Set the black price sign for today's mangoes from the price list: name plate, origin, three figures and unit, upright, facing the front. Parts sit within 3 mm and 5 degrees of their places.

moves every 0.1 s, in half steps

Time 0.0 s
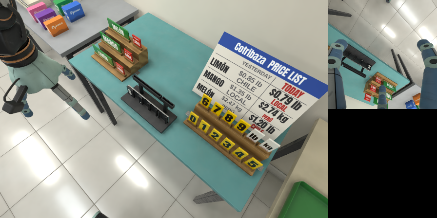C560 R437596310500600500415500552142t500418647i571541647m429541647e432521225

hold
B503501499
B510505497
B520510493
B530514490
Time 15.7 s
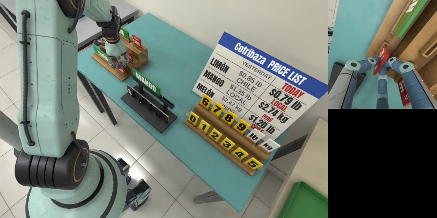C560 R449661406500600500566500575002t500488646i505504646m494504645e449542340

R500466500t500531478i468480467m533480467
R499458502t500530479i469480468
R500460500t500529480i468480467m532480468
R500474500
hold
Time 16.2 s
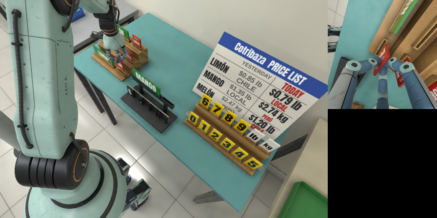C560 R449652406500600500566500575000t500489646i505505646m495505645e449538336

hold
hold
R487492478
R477482456
R484472434502500497500
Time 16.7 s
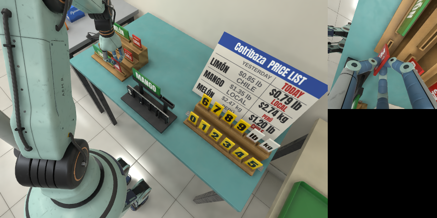C560 R446650400501600501566499575000t500489646i505505646m495505645e448535332

R502470419501502494500
R527470413501502491500
R547472418501502491500
R561474425500500488500
R568476429500500488500
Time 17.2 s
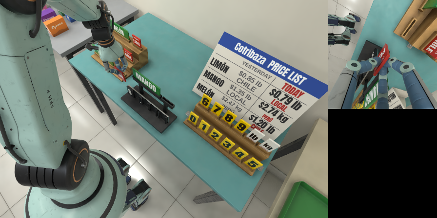C560 R457642378509600503566492574000t500489646i505505645m495505645e449524313

R570478430500502488500
R573478429500502488500
R572478431500500488500
R571478433500500488500
R573480432501502487500
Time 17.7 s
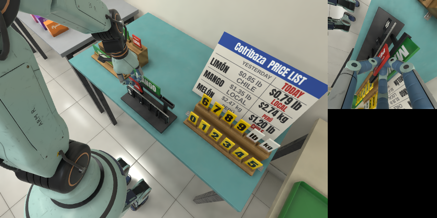C560 R476636359519598505566484574000t500489646i505505645m495505645e450518295

R574480435501502487500
R577482439500502488500
R580484445499502490500
R581490458501502491500
R575496475501500491500
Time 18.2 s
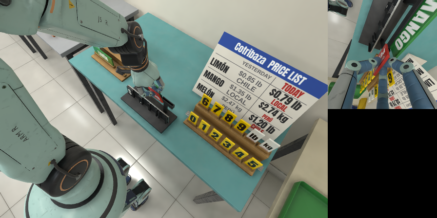C560 R497633345527596506565477572000t500489646i504505645m495505645e448516284

R565502493
R548506506
R528504508
hold
hold
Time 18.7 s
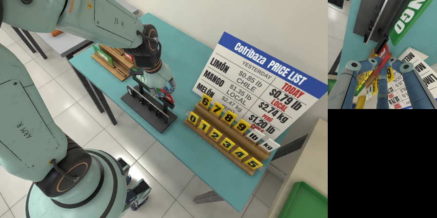C560 R505633345529596506565476573000t500489646i504505645m495505645e450516288

R500500500
hold
R501508503
R501514503497500501500
R500516500
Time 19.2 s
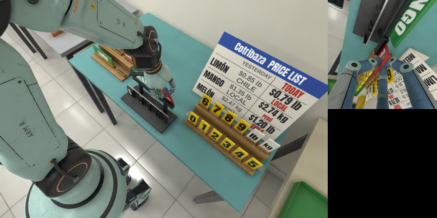C560 R505635346529596505565477573000t500489646i504505645m495505645e451517289

R500512500499500502500
R497508498499500502500
R497504498496500502500
R498504503490500508500
R501500510485500514500
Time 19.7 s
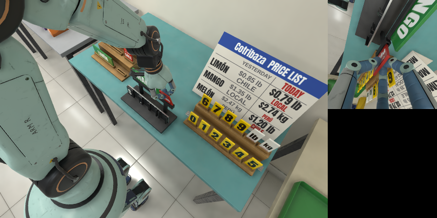C560 R505637346524597500565484574000t500489646i504505645m495505645e453517292

R503500514484500518500
R502502515488500521500
R508504507497498521500
R513506498504498524500
R511508493509500520500
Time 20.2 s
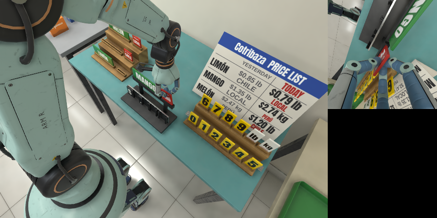C560 R507638348505600496566500575000t500489646i504505645m495505645e460520299

R509510493511500513500
R508514495
R508516498502500504500
R505512499
hold
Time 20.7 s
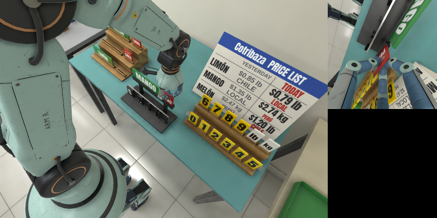C560 R508641347500600500566500575000t500489646i504505645m495505645e463521300

hold
Rt500523486i475484477m526484478
Rt500508496i490494494m510494494
Rt500499500i501500500m499500500
Rt500497500i502501500m497501500
Rt500495500i504502500m496502500
Rt500486499i514507500m487506500
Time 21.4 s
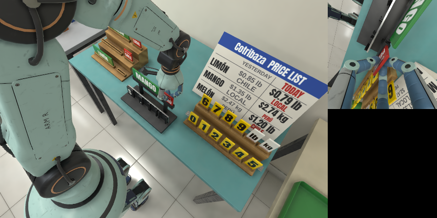C560 R508641347500600500566500575007t500485646i507506646m492506645e463521300

Rt500484500m487506501
Rt500492500i512505501
Rt500499501
Rt500503500
R500496500t500502500
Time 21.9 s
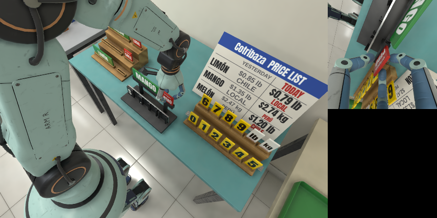C560 R508641347500600500566500575033t500474647i521512647m479512646e463521300

R502476501
R509460496m499500500
R537478478
R568506457
R585522448
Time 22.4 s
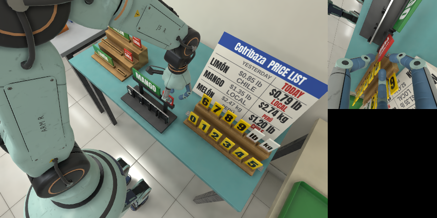C560 R516637342500600500566500575033t500475646i521512647m478512647e464521298

R590524444
R587526445
R585526444
R587526445501502498500
R586524447
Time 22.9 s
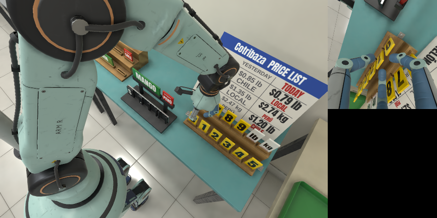C560 R539643327499600501566500575034t500475646i521512647m478512647e478527298

R577524450
R568526457
R553524466
R541522475
R520514486
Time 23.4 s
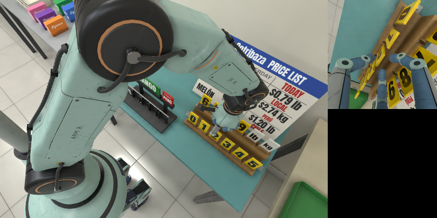C560 R556650317500600501567500575034t500475646i521512647m478512647e491534297

hold
R500500500
hold
R500502500t500504500i495497500m504498500
R502516501
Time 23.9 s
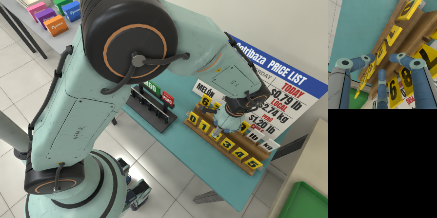C560 R557651316500600501567499575032t500476646i521512647m479512647e491534297

R503530502499498502500t500504500m504498500
R502530501t500504500i495497500m504498500
R500524500t500504500i495497500m504498500
Rt500504500i495497500m504498500
Rt500504500i495497500m505497500
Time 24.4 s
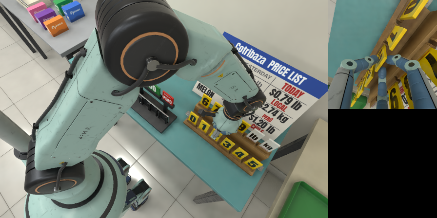C560 R557657316499600500566500575018t500482646i513508647m485509647e495537298

R500500500t500504500i495497500m504497500
Rt500504500i495497500m505497500
Rt500504500i495497499m505497499
Rt500499500i499499499m505497500
Rt500499500m505497500
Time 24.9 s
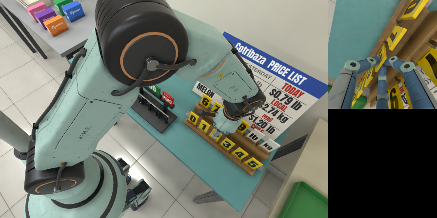C560 R557657316500600500566500575007t500486647i508505647m491506647e495537298

Rm505497500
R500498500t500502499i498499499m502499499
R500492500t500514493i484491490m515491489
R500478500t500524486i472484477m527484476
R500466500t500530480i466480466m534480465
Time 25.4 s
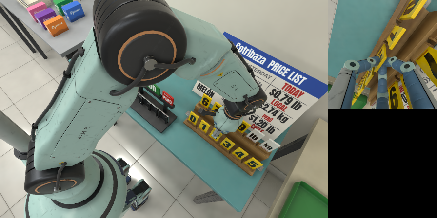C560 R557655316499600500566500575001t500487646i506504645m495504646e494536298

R500458500
R500460500i468481468m532481467
R500472500
hold
hold
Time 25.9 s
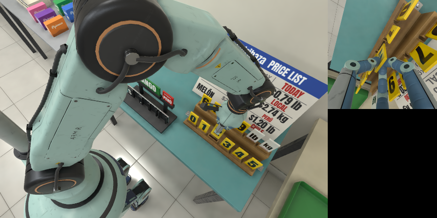C560 R557647316500600500566500575000t500488645i505504645m495504645e490533297

hold
R481486489
R461470479498500499500
R438460483498500496500
R420460501498500496500
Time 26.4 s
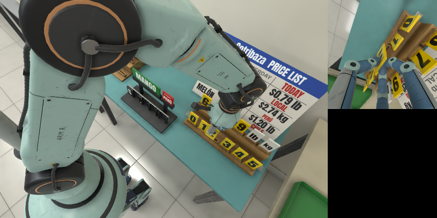C560 R547640313502600499566499575000t500488645i505504645m495504645e482527294

R410468525498500496500
R409474543495500497500
R413480555495500497500
R416484562495500497500
R419488561496500495500
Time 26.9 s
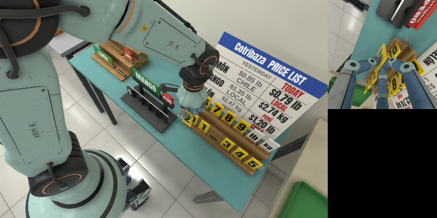C560 R524634326506600495566500575000t500488645i505504645m495504645e463520293

R418488563496500495500
R418488563498500496500
R420488564497498498500
R420486564495498497500
R420488564496500495500
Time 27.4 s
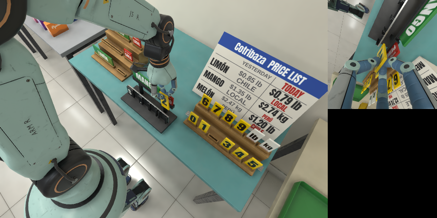C560 R502631343512599491565499576000t500488645i505504645m495504645e454518292

R420492564498500496500
R420496564498500496500
R417504564497500498500
R417516560497500498500
R427526552497500498500
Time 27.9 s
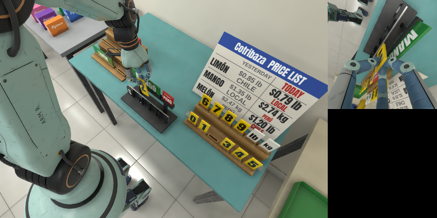C560 R480632359517598487565499576000t500488645i505504645m495504645e452519298

R436534543498500499500
R453534532
R465530523
R481518512
hold
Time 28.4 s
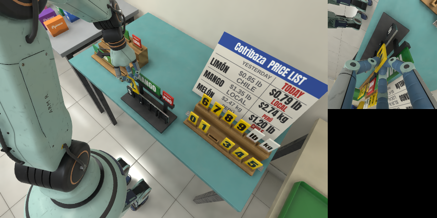C560 R470639365517598486566499576000t500488645i505504645m495504645e451522308

hold
hold
R502510501
R503518502
R501518503
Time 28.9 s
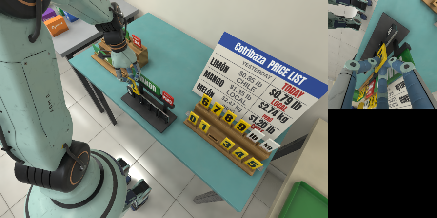C560 R471641366517598487566499576000t500488645i505504645m495504645e452522309

R501514503501500498500
R502508504505500496500
R501504505509500493500
R500500504508500495500
R497500505506500501500
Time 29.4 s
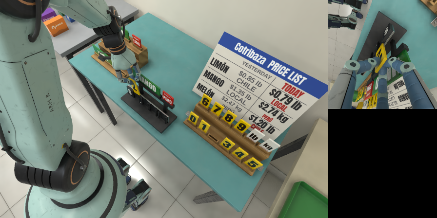C560 R471643367520598491565494575000t500488645i505504645m495504645e451522310

R494500506505500503500
R495500504506498506500
R504500498509498512500
R512504491513498517500
R516508489516498516500
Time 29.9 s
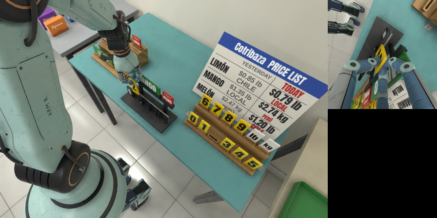C560 R471644367510600500565494576000t500488645i505504645m495504645e452521306

R512510491515500514500
R509514493513500506500
R509520493510500499500
R505526496509500496500
R502530497508500495500
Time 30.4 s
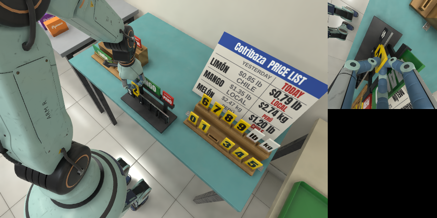C560 R473649365507599510565488575000t500488645i505504645m495504645e454521304

R501534498505500496500
R500536500
R499532502
R501524503
R502514501
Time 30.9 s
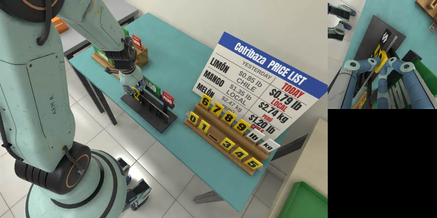C560 R473657365508599511565487575000t500489645i505504645m495504645e456523310

hold
hold
Rt500514492i482489486m518489486
Rt500501500i499500500m501500500
Rt500498500i502501500m498501500
Rt500496500i503502500m497502500
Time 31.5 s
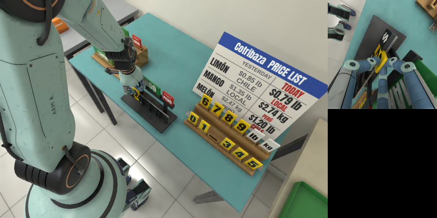C560 R473657365508599511565486575004t500487645i506506646m493505646e456523310

Rt500489500i511506500m488506500
Rt500485500i513506500m487507500
Rt500488501i512506501m488506501
Rt500497501i508503501
Rt500502501m495502501
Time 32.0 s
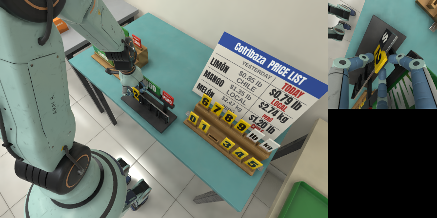C560 R473657365508599511565486575033t500472646i519512646m481511646e456524310

Rm496502501
R498486499i502501501m497502500
R496462495m497503500
R494438487
R493420477m501500500
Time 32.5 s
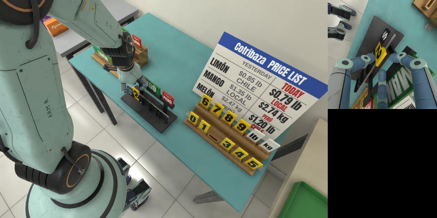C560 R473650364508599511565486575036t500475647i522512647m477513647e453520303

R512416472497500501500
R545426469496500502500
R574444470495500504500
R592466471495500504500
R602480475493500503500
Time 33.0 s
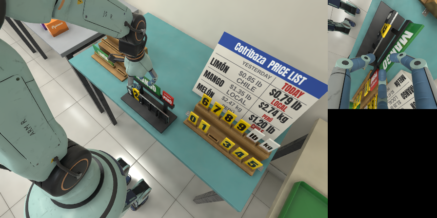C560 R486632356506599509565489575035t500475647i522513647m478513647e450517289

R605488477493500503500
R605492477495502501500
R605492477495502501500
R605492477495500501500
R606494480495500501500
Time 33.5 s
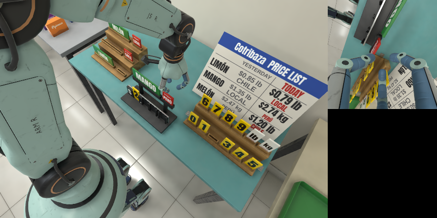C560 R513629349502600505566495575035t500475647i522513647m478513647e460519295

R604496479495500501500
R605498477495502501500
R606504475495502501500
R604512474
R594524475498500499500
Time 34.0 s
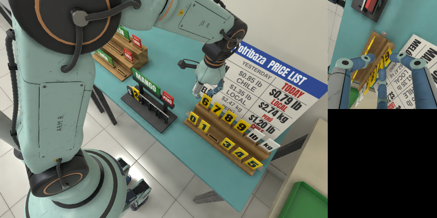C560 R541629343500600501566499575035t500475647i522513647m478513647e476527302

R584532476498500499500
R568536480
R550536486
R530526492
R511512497
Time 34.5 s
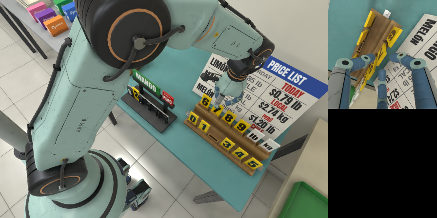C560 R558637339499600500566500575035t500475647i522513647m478513647e489535304

R503502499
hold
hold
R500514500t500505500i495497500m504497500
R499526502
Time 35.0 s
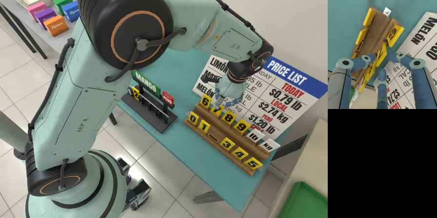C560 R558640338500600501566500575031t500477647i520512647m480512647e490535304

R499528502t500505500i495497500m505497500
R500522500t500505500i494497500m505498500
R500512500t500505500i495497500m505498500
Rt500505500i494497500m505497500
Rt500505500i494497499m505497500
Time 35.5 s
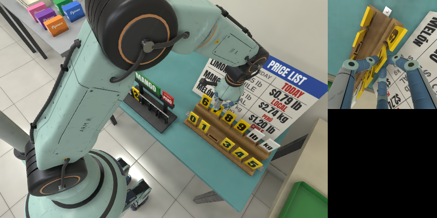C560 R558643339500600500566500575015t500485647i513507647m486508647e491537305

Rt500505500i494497499m505497500
Rt500505500i495497500m505497500
Rt500500499i500499500m505497500
Rt500499499m506496499
Rm506496499
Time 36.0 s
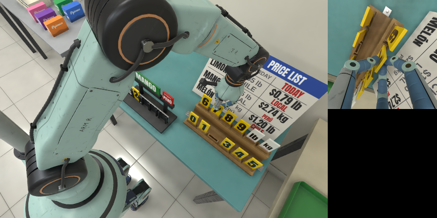C560 R558643339500600501566500575008t500485647i510506647m492505648e491537305

R500498500t500509497i490494495m508495495
R500492500t500522489i476486483m520488484
R500478500t500531480i466481470m529481470
R500466500t500531478i467479468m532479467
R500458500t500530479i467480467m531479468
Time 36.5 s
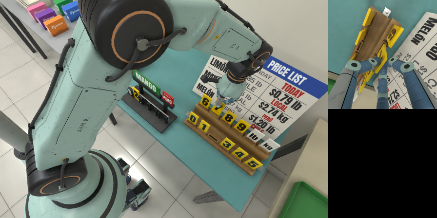C560 R558638339500600501566500575000t500489646i505505645m495504646e490536305

R498458499m532480467
R500474500t500529480
R500492500
hold
hold
R488480488
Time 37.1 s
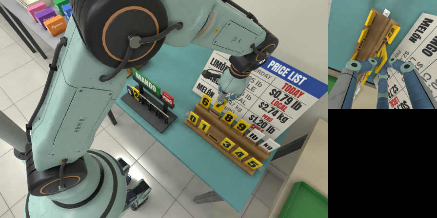C560 R558633339500600501566500575000t500489646i505505645m495505646e488534304

R472458476498500499500
R452442471498500496500
R438438472498500496500
R424444482495500497500
R414452492493500496500
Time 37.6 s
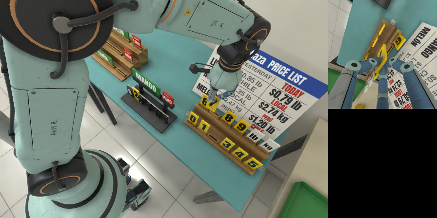C560 R544620332503600499566499575000t500489646i505505645m495505646e472523296

R407468507494500494500
R403480518496500495500
R400490526495500497500
R400498531493500496500
R403508533493500496500
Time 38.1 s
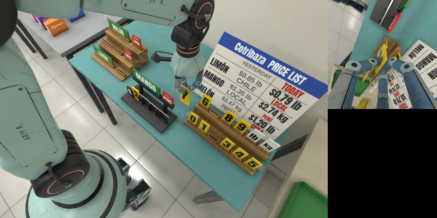C560 R518615337509599493566499575000t500489646i505505645m495505646e453517289

R405518538496500495500
R411530540496500495500
R415542540495500497500
R421554541497500498500
R429562541498500496500
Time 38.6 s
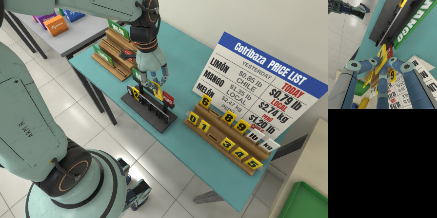C560 R494624347515598488566499575000t500489646i505505645m495505646e451517289

R441562537498500496500
R450560533498500499500
R462550528
R474538520500500500500
R485522510
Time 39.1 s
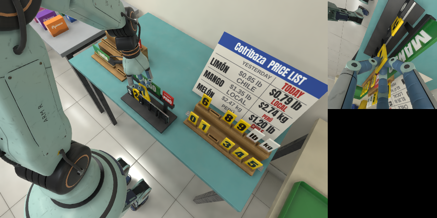C560 R482638355517598486566499575000t500489646i505505645m495505646e453520301

hold
hold
hold
R498510499
R497518501501500503500
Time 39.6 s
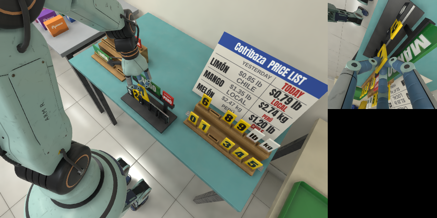C560 R482640355517598487566499575000t500489646i505505645m495505646e453520302

R499520502
R500514500501500498500
R502508501505500496500
R503502507509500493500
R500500507508500495500
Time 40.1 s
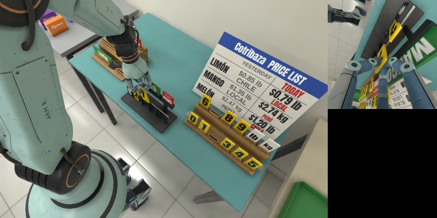C560 R482643356519598490566495575000t500489646i505505645m495505646e454521303

R496500507504500500500
R494500506504500505500
R495500504506500506500
R504500498510500511500
R512504491513498517500
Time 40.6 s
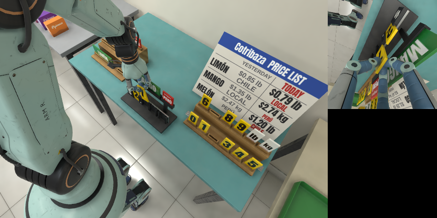C560 R481643357514599495566494574000t500489646i505505645m496505646e454520302

R515508490515498518500
R512512491515498514500
R510516492515500507500
R507518492512500500500
R505524496510500495500
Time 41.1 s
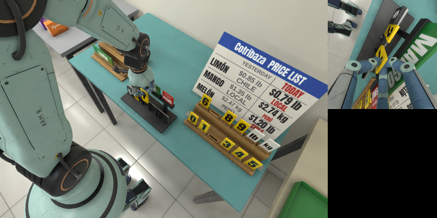C560 R484647355505600508566491574000t500489646i505505645m495505646e455519299

R501532498509500493500
R498536499
R500536500
R500532500
R500524500
